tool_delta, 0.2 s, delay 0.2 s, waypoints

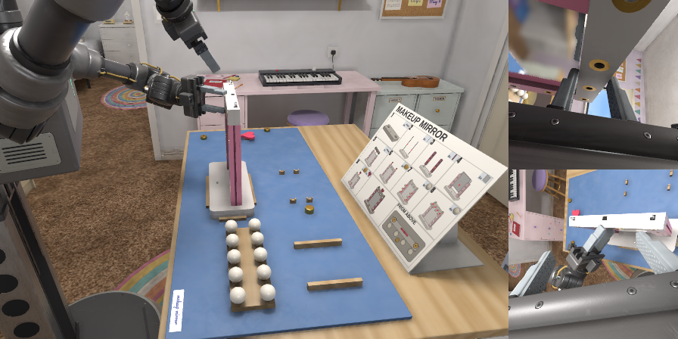R -113 139 835, 32 72 62, 39 50 -78, 110. L -87 289 913, 88 0 -47, 0 -100 0, 39. Base. Camera 1386, 0 48 88, 100 0 0

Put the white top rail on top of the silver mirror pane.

R500500500 L498501499501500500517 B500500500
